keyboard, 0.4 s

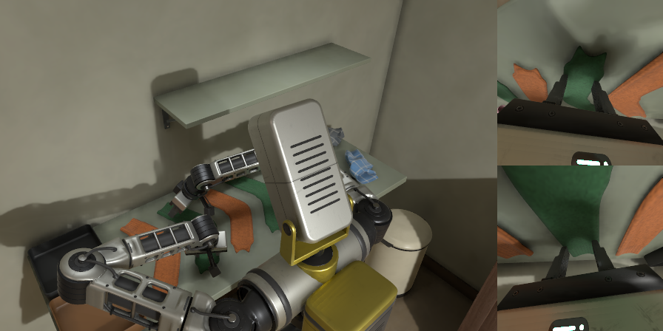R -230 892 953, -48 84 26, -48 0 -88, 44. L -117 892 772, -5 89 45, -99 0 -11, 46. Base. Camera 917, 0 60 80, 100 0 0

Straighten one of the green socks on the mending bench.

R> f3 L> f2
